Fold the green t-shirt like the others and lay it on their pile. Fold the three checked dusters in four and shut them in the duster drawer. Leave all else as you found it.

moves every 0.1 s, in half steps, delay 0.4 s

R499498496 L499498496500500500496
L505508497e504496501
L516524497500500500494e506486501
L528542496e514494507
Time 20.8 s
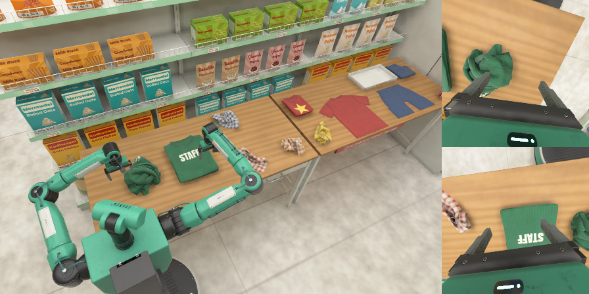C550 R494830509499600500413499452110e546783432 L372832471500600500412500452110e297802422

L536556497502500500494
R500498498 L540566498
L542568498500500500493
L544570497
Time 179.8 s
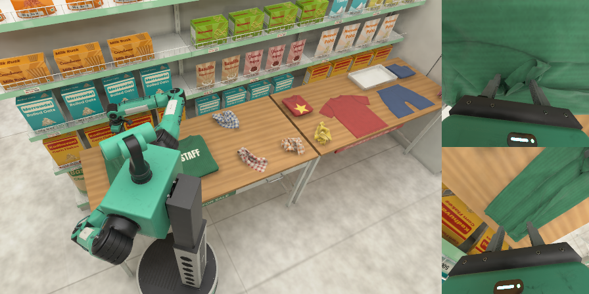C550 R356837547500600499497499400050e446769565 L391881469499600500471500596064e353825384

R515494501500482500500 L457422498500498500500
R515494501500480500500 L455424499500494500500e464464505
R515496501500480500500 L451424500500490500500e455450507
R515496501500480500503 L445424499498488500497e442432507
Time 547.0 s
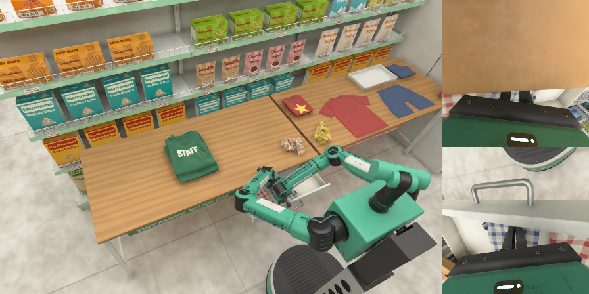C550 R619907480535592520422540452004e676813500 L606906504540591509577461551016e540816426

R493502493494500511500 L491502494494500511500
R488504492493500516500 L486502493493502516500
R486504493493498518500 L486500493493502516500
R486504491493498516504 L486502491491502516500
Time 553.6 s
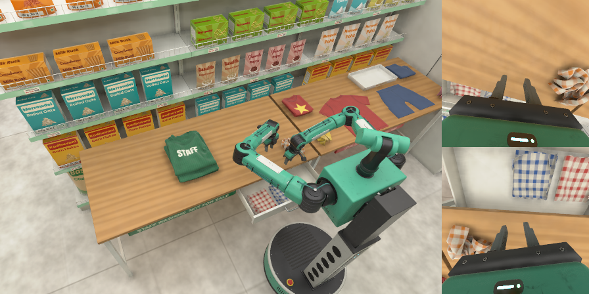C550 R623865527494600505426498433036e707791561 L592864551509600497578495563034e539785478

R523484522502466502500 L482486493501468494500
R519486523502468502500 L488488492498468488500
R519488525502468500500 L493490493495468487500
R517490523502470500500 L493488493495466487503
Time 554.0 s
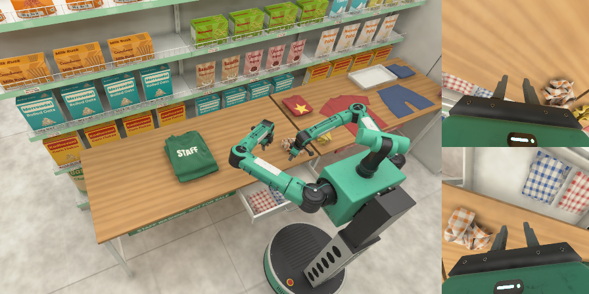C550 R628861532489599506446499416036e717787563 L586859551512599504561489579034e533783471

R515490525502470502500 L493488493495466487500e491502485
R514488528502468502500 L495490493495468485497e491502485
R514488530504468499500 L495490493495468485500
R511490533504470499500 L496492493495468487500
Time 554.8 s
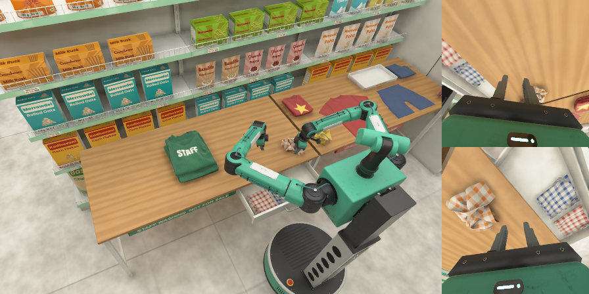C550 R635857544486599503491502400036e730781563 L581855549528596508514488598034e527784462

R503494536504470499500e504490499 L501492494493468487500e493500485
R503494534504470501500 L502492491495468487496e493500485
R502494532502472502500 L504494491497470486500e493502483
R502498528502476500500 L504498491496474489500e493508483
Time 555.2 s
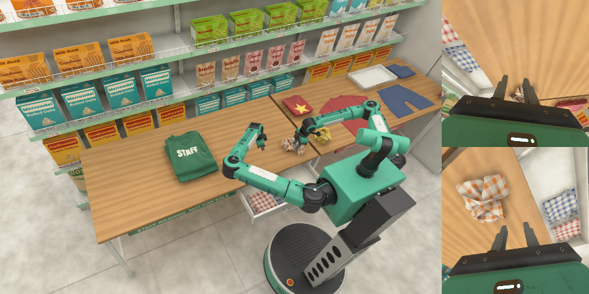C550 R636855551485599502512503401036e734780563 L581854548535593512492491599034e524786457

R500498522502482500500 L503496495496480493500e496506491
R499500516502488500500 L504498497499488494500e500506498
R500498508500494502500 L502498498499494496500
hold
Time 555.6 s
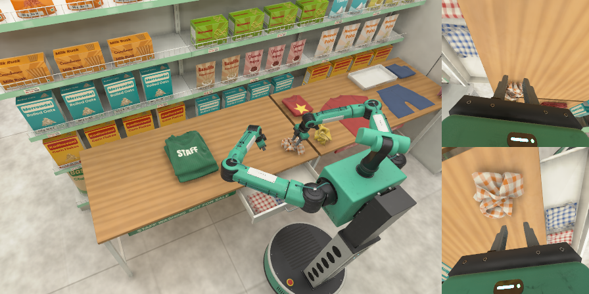C550 R636854559485599500534505406036e735779563 L581853546541590517468497595033e522786453

hold
hold
R509498494500508498500 L504494497502500498500
R518500490499516496500 L504492497503500495500
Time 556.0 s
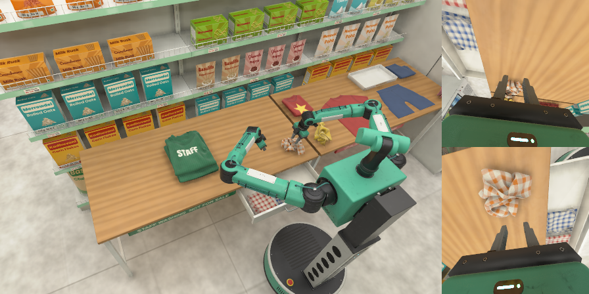C550 R636854563484599499543506410036e735779563 L581853546543588520458501591033e521786451

R526502487499524496500 L504490497505500493500
R529502484501530494500 L505486495506500491503
R529506484501532494500 L507486495506500489500
R527508484499532494500 L505488495504500489496
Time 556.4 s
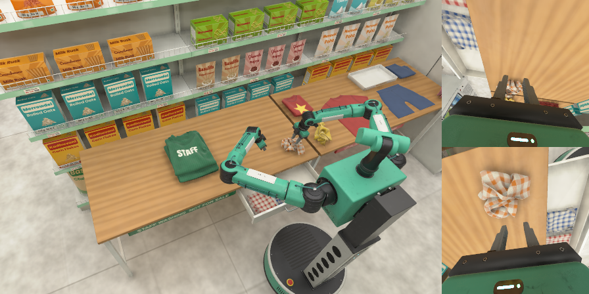C550 R637854562485599500539505408036e736779563 L581853546544587520458500591033e521787450

R526512487499532494500 L503486495504500489500
R526512489499532494503e502500500 L505484497506500489500
R525514491499532494500 L507486495506500491500
R521514492499532494497 L507484495506500491500
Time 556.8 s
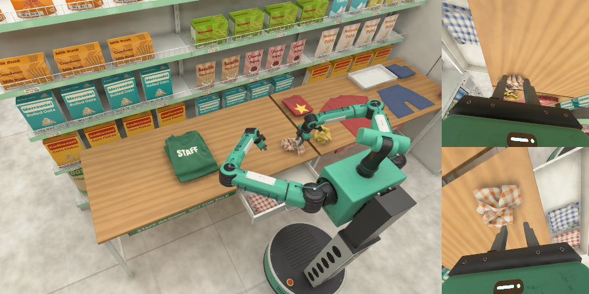C550 R643856559489599502519504402036e739779563 L582850545550583523458500591035e520788447

R517516493499534494500 L507484495506500489500
R513516493499532494500 L507482495506500489503
R511518494499530494500 L507482493506500489500
R507520496499528494500 L509480492507500484495
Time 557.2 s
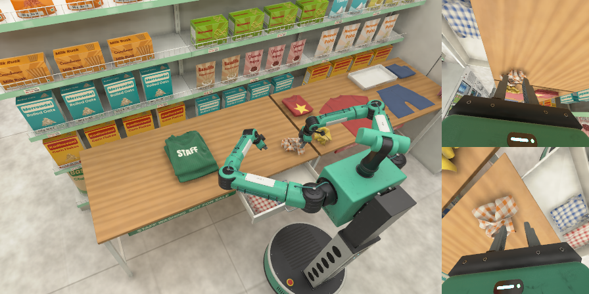C550 R648859557494600503494503400039e740779562 L583847544556578527458500591032e519790444

R505524497499518496500e484510501 L509478494510500478500
R502530498 L511478494513502473500
R500534500 L511476494515500471500
R500538500 L509474494515500471500
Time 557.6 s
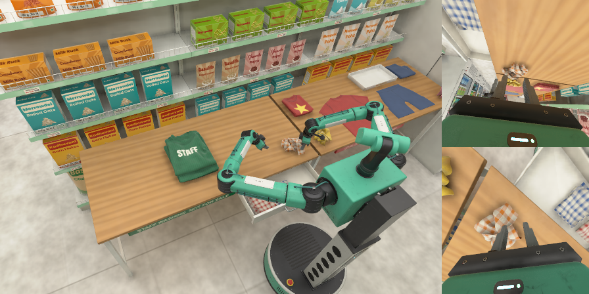C550 R650863556499600503471503404034e740781562 L584844543563572530458500591035e518792440

R502540500 L511472492515500471500e502534477
R502540498 L511472492515500471500e502534479
R502538498e490518500 L509474492513500473500e505534483
R502536498 L507478495511500475500e508532488
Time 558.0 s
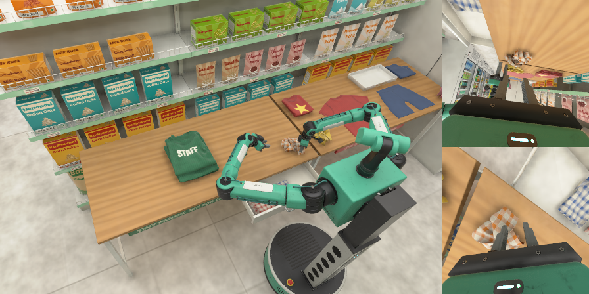C550 R650869556501600503466503406034e738784563 L586840542574557535458500591030e517798434

R500528500 L505482497509500482500
R502520500 L505490497506500489500
L505494497
L504496497502500498500
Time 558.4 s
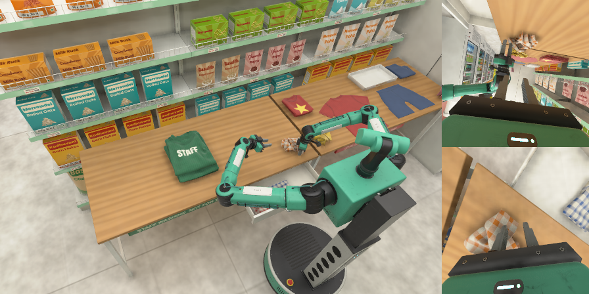C550 R650879556501600503466503406034e736789562 L588834541585534540458500591030e517805429

hold
hold
hold
R502504498
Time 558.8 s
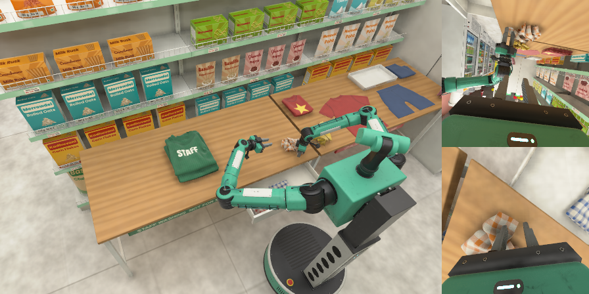C550 R650882556501600503466503406034e735791562 L588832541587526541457499591030e518808427

R502508498498500500500
R502506498
hold
hold
hold
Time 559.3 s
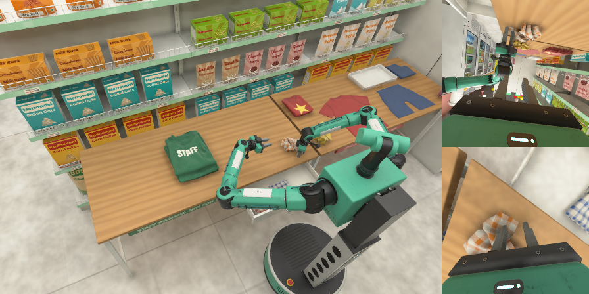C550 R650883556501600503466503406034e735791562 L588832541587526541457499591030e518809427

hold
R504500499502498502500
R504502499
R504504499
R502504500
R502504500
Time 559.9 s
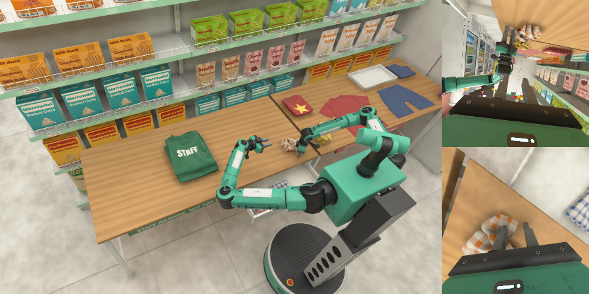C550 R650884556501600502467502406034e735792562 L588832541587526541458499591030e518809427

R502502500500500500495
R502502500
R502504502500500500494
R503504504
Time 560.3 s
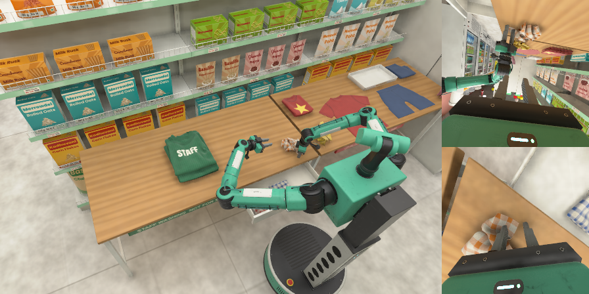C550 R651885556500600503467503406034e735792562 L588832541587526541458499591030e518809427

R505504505500500500493
R505504505
R505504505500500500496
R505504507
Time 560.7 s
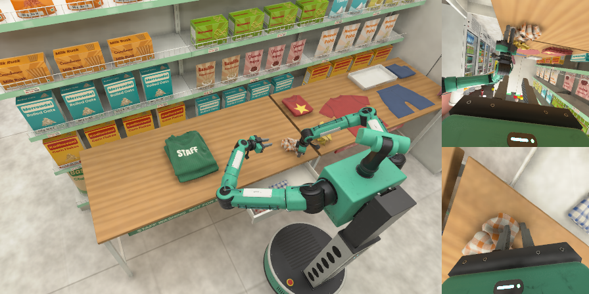C550 R651885557500600503467503406023e735793562 L588832541587526541458499591030e518809427

R505502505500502500496
R505502505
R505504505500500500495
R505504507
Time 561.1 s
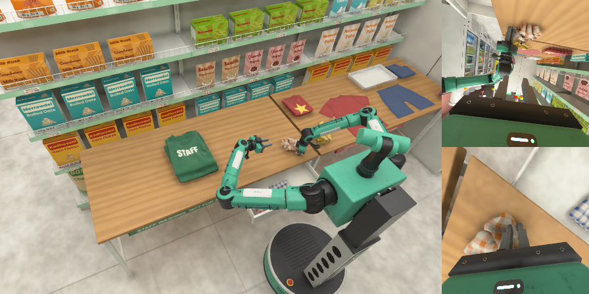C550 R651885558500600503468503405012e736793562 L588832540587526541458499591030e518809427

R505502505
R505502503
hold
R504504501
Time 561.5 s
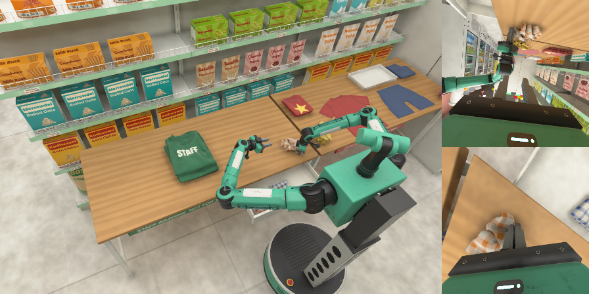C550 R651885559500600503467503406002e736793562 L588832540587526541458499591030e518809427

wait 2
R502482502498498500500
R501460504498496500500
R499434504496496501500
R497416505496494501500
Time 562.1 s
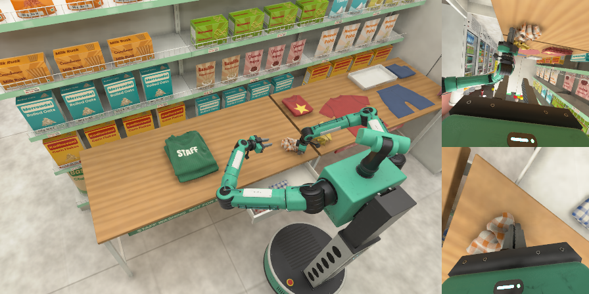C550 R651885560500600503467503406002e736793562 L588832540587526541458499591030e518809427

R495406505496490501500e507454503
R493408507498486502500e507452503
R492412510500482502500e504456501 Le501502506
R490412510500480502500e502460500
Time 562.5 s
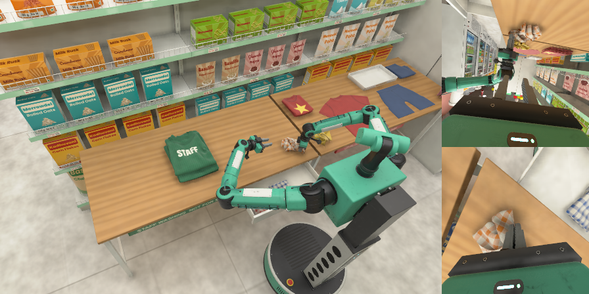C550 R651875561500600501470501405002e738789562 L588832541587526541458499591030e518809427

R486408513503480504500e502458500
R488412513503480505500e502464498
R486410513503482505500e497462496
R484412511503480504500e493464497
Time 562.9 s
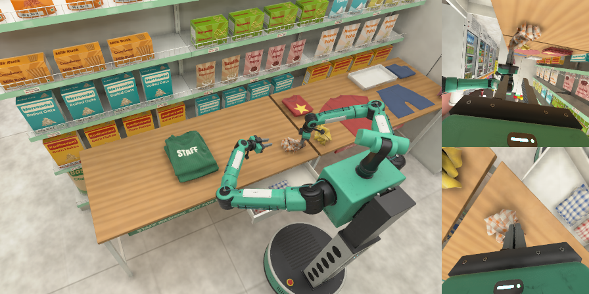C550 R649856563498600500481500402002e741779562 L588832541587526541458499591030e518809427

R484408509503480504500e491462498
R487410507503480504500
R487412509505480503500
R485410509505480503500
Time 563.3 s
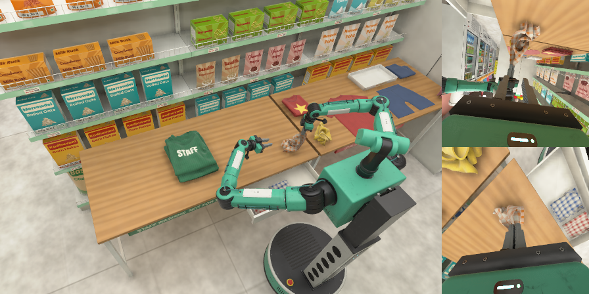C550 R646837566494600502495502400002e741770562 L588832541587526541458499591030e518809427

R485410505505480503500e485462495
R484408503505480503500e484460493
R484408503505480503500e482462493
R482410504505480503500e478466494
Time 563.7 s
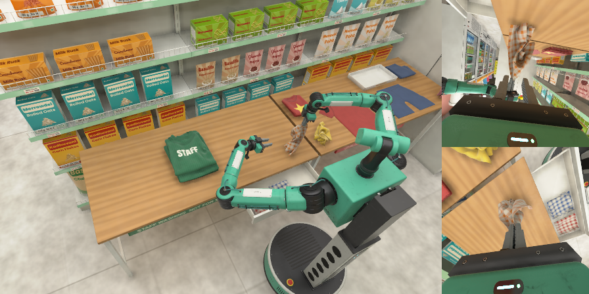C550 R643817568492600504510504401002e741762561 L588832541587526541458499591030e518809427

R482410500505480503500e476466493
R483414495505480503500e478466492
R484418493505482503500
R488430492504484501500
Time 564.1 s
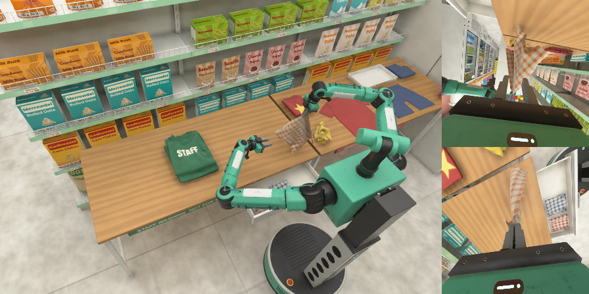C550 R639798569489599505525508403002e738754560 L588832541587526541458499591030e518809427

R493448495502488502500
R493462497502492502500
R498480498500496502500
hold
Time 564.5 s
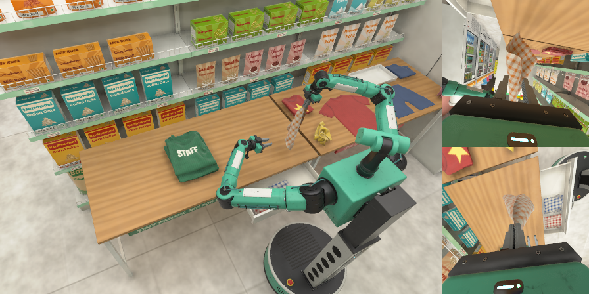C550 R635780568486599507538512408002e734746558 L588832541587526541458499591030e518808427

hold
R504498499
hold
hold
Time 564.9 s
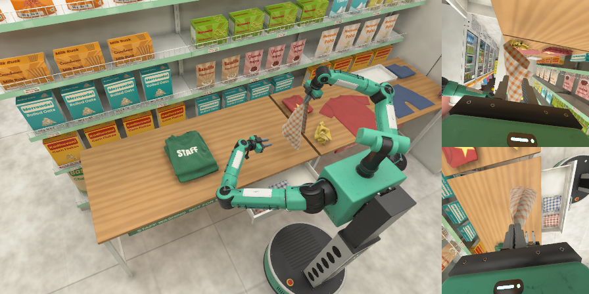C550 R633773568485599507543513410002e732743557 L588832541587526541458499591030e518809427

R502498498
hold
hold
hold
